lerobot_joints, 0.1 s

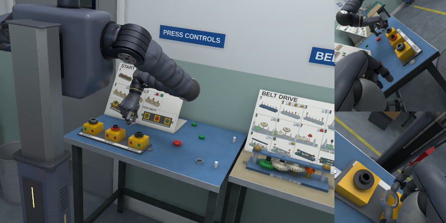R joints 50 28 -77 96 88 -101 -112, 345 -102 94, 1 0 -100, -100 1 -1, 16, tips 16 25 107, 17 67 108, 7 45 63, -10 43 56, -22 42 51. L joints 32 72 -48 86 129 -81 -102, 398 359 171, -5 -26 -97, 16 95 -26, 19, tips 15 -23 125, 15 -70 125, 6 -43 74, -10 -41 66, -22 -39 59. Torso joints 789. Camera -843 -676 700, 88 30 -38, 36 -93 8
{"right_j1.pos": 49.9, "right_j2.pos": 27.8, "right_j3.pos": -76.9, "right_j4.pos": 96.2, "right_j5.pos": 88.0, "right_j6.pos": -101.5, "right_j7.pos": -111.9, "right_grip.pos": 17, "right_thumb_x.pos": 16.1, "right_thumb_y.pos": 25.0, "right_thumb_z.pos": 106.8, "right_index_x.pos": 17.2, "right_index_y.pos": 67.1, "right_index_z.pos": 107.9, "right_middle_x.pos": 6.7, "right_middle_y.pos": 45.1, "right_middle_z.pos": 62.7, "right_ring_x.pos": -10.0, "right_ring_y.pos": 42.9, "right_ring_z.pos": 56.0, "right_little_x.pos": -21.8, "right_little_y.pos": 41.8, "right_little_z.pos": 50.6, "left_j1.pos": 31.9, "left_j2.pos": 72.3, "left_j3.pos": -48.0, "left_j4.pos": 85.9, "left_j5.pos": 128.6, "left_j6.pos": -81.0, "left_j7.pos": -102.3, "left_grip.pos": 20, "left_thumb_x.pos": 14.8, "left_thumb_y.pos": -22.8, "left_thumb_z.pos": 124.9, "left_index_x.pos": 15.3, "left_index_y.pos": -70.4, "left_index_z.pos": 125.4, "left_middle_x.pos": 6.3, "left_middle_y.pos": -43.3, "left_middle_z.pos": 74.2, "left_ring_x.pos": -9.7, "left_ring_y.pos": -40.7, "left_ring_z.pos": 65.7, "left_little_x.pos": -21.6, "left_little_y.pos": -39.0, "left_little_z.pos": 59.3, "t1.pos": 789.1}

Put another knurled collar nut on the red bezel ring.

{"right_j1.pos": 54.2, "right_j2.pos": 23.4, "right_j3.pos": -83.7, "right_j4.pos": 94.7, "right_j5.pos": 89.0, "right_j6.pos": -101.5, "right_j7.pos": -116.3, "right_grip.pos": 1, "right_thumb_x.pos": 16.2, "right_thumb_y.pos": 33.8, "right_thumb_z.pos": 102.8, "right_index_x.pos": 19.4, "right_index_y.pos": 56.9, "right_index_z.pos": 104.2, "right_middle_x.pos": 6.7, "right_middle_y.pos": 45.1, "right_middle_z.pos": 62.6, "right_ring_x.pos": -10.1, "right_ring_y.pos": 43.1, "right_ring_z.pos": 56.0, "right_little_x.pos": -21.4, "right_little_y.pos": 41.9, "right_little_z.pos": 50.5, "left_j1.pos": 31.9, "left_j2.pos": 72.3, "left_j3.pos": -48.0, "left_j4.pos": 85.8, "left_j5.pos": 128.6, "left_j6.pos": -81.0, "left_j7.pos": -102.4, "left_grip.pos": 20, "left_thumb_x.pos": 14.9, "left_thumb_y.pos": -22.9, "left_thumb_z.pos": 125.0, "left_index_x.pos": 15.2, "left_index_y.pos": -69.8, "left_index_z.pos": 125.4, "left_middle_x.pos": 6.2, "left_middle_y.pos": -43.4, "left_middle_z.pos": 74.4, "left_ring_x.pos": -9.7, "left_ring_y.pos": -40.5, "left_ring_z.pos": 65.1, "left_little_x.pos": -21.3, "left_little_y.pos": -39.2, "left_little_z.pos": 58.6, "t1.pos": 789.2}
